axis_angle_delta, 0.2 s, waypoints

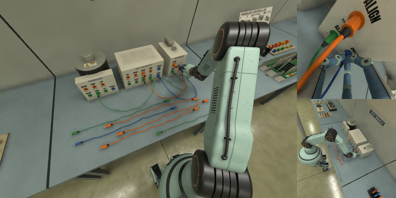R 588 -318 62, 79 -9 -60, 20 -90 40, 5, tips 0 -13 146, 4 2 143, -10 9 146. Base. Head -22 55. Camera 38 183 670, 53 -22 -82, -38 -93 0

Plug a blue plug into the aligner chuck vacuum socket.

position: 0.6 0.0 -0.2; gripper: 0.0; thumb: 0.0 1.0 -0.5; index: -0.6 -0.4 -0.4; middle: 1.3 -1.0 -0.8
base: 0.0 0.0 0.0
